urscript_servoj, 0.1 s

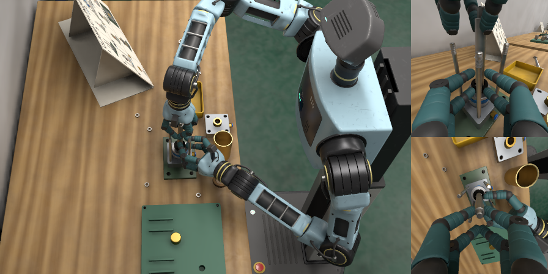R joints 108 16 -102 89 -72 84 87, 460 -10 186, 0 0 -100, -96 30 0, 9, tips 18 -12 130, 19 13 131, -19 5 130, -19 -5 130. L joints -13 18 -28 125 -146 26 -114, 441 -12 97, 70 -70 -17, -71 -71 0, 13, tips 18 15 131, 19 -15 131, -19 -15 131, -19 15 131. Torso joints 744. Base. Camera 497 816 1447, -7 -54 -84, -100 6 5
servoj([1.8906, 0.2825, -1.7814, 1.5554, -1.2630, 1.4613, 1.5232]) # right
rq_move(235) # right
set_thumb([0.018, -0.012, 0.130]) # right
set_index([0.019, 0.013, 0.131]) # right
set_middle([-0.019, 0.005, 0.130]) # right
set_ring([-0.019, -0.005, 0.130]) # right
servoj([-0.2343, 0.3147, -0.4950, 2.1768, -2.5529, 0.4511, -1.9941]) # left
rq_move(225) # left
set_thumb([0.018, 0.015, 0.131]) # left
set_index([0.019, -0.015, 0.131]) # left
set_middle([-0.019, -0.015, 0.131]) # left
set_ring([-0.019, 0.015, 0.131]) # left
set_torso([0.744])
set_base([0.000, 0.000, 0.0000])

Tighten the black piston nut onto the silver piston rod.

servoj([1.9252, 0.2760, -1.8328, 1.5207, -1.2212, 1.4353, 2.0947]) # right
rq_move(255) # right
set_thumb([0.018, 0.014, 0.115]) # right
set_index([0.019, -0.026, 0.102]) # right
set_middle([-0.019, -0.031, 0.100]) # right
set_ring([-0.019, 0.031, 0.100]) # right
rq_move(223) # left
set_ring([-0.019, 0.014, 0.131]) # left
set_base([0.000, 0.000, -0.0002])
